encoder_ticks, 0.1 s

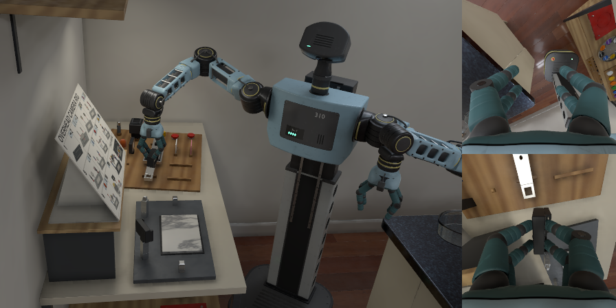R joints 54 117 -71 112 -80 72 66, 281 -541 173, 0 -1 -100, -35 94 0, 11, tips 19 -14 129, 19 13 130, -19 13 130, -19 -14 130. L joints 82 78 -61 126 -78 108 -41, 361 300 300, 0 0 -100, 0 -100 0, 60, tips 19 38 131, 19 -38 131, -19 -37 131, -19 38 131. Torso joints 730. Base. Camera 1510 353 978, -81 -37 -46, -46 89 9
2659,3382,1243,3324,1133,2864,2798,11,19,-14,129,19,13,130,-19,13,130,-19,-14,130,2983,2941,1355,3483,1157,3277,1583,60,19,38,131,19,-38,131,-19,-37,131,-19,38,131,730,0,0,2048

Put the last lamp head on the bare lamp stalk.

2672,3295,1291,3346,1095,2914,2961,0,19,7,118,19,-20,109,-19,-19,109,-19,18,109,2979,2944,1353,3486,1155,3272,1582,60,19,39,131,19,-37,131,-19,-38,131,-19,38,131,732,0,0,2048
